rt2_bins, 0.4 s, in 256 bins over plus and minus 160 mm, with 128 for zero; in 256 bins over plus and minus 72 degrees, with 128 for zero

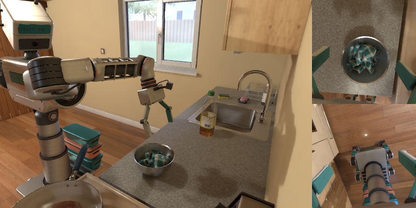R 419 17 1143, 0 0 -100, 0 -100 0, 144. L -47 752 1123, 3 34 -94, 100 -8 0, 144. Camera 565 1110 1499, -79 -50 -35, -54 84 1

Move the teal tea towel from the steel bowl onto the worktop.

0 128 128 128 128 128 128 0 121 135 85 128 128 128 93
